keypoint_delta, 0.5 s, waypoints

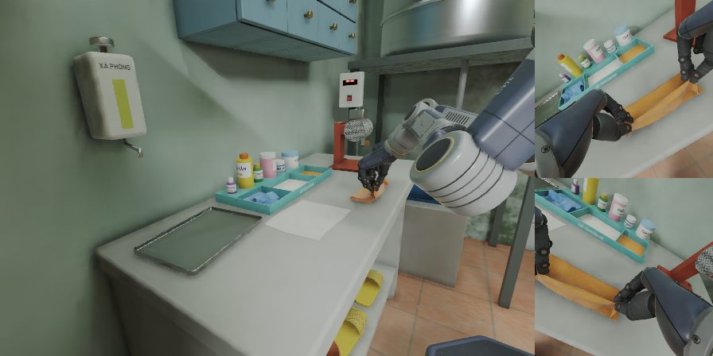R 389 262 880, -12 98 -13, -81 -2 59, 0, tips 17 37 126, 25 48 125, 6 46 125, -10 43 56, -22 42 51. L 306 264 736, 9 98 15, 77 2 -64, 0, tips 14 -39 125, 25 -50 126, 6 -51 125, -11 -43 56, -22 -42 51. Base. Camera 312, -2 29 96, 100 5 0

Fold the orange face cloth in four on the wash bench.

R486528506500501499500501499t499513496i498495498m499496498r500500500l501499500 L485528504501500500501500500t502487496i498506498m500504498r500500500l501501500 B500500500
